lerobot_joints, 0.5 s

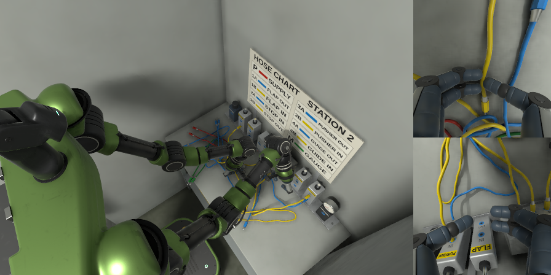R joints -16 33 65 -39 -113 -75, 632 -133 153, 0 0 -100, 17 99 0, 23, tips 0 -21 130, 12 19 130, -12 19 131. L joints -16 28 50 7 -114 11, 537 77 6, 5 0 -100, -99 10 -5, 1, tips 0 10 129, 12 -8 131, -12 -7 131. Torso joints 736. Base. Camera 212 -380 1277, 22 48 -85, 83 -54 -10
{"right_j1.pos": -15.7, "right_j2.pos": 33.3, "right_j3.pos": 65.2, "right_j4.pos": -38.9, "right_j5.pos": -112.6, "right_j6.pos": -75.2, "right_grip.pos": 18, "right_thumb_x.pos": 0.0, "right_thumb_y.pos": -20.9, "right_thumb_z.pos": 129.6, "right_index_x.pos": 11.5, "right_index_y.pos": 19.5, "right_index_z.pos": 130.4, "right_middle_x.pos": -11.5, "right_middle_y.pos": 19.4, "right_middle_z.pos": 130.8, "left_j1.pos": -16.5, "left_j2.pos": 27.9, "left_j3.pos": 49.7, "left_j4.pos": 6.6, "left_j5.pos": -114.2, "left_j6.pos": 11.4, "left_grip.pos": 0, "left_thumb_x.pos": 0.0, "left_thumb_y.pos": 9.9, "left_thumb_z.pos": 129.3, "left_index_x.pos": 11.5, "left_index_y.pos": -8.1, "left_index_z.pos": 130.7, "left_middle_x.pos": -11.5, "left_middle_y.pos": -7.4, "left_middle_z.pos": 131.1, "t1.pos": 736.0, "forward.pos": 0.0, "left.pos": 0.0, "turn_left.pos": 0.0}

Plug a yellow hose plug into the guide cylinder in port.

{"right_j1.pos": -15.7, "right_j2.pos": 33.3, "right_j3.pos": 65.1, "right_j4.pos": -38.9, "right_j5.pos": -112.5, "right_j6.pos": -75.2, "right_grip.pos": 18, "right_thumb_x.pos": 0.0, "right_thumb_y.pos": -20.6, "right_thumb_z.pos": 129.5, "right_index_x.pos": 11.5, "right_index_y.pos": 18.9, "right_index_z.pos": 130.2, "right_middle_x.pos": -11.5, "right_middle_y.pos": 19.1, "right_middle_z.pos": 130.7, "left_j1.pos": -18.3, "left_j2.pos": 24.1, "left_j3.pos": 58.3, "left_j4.pos": 6.7, "left_j5.pos": -114.7, "left_j6.pos": 13.7, "left_grip.pos": 0, "left_thumb_x.pos": 0.0, "left_thumb_y.pos": 2.1, "left_thumb_z.pos": 124.9, "left_index_x.pos": 11.5, "left_index_y.pos": -2.6, "left_index_z.pos": 127.5, "left_middle_x.pos": -11.5, "left_middle_y.pos": -1.2, "left_middle_z.pos": 127.9, "t1.pos": 736.1, "forward.pos": -0.1, "left.pos": 0.0, "turn_left.pos": 0.0}
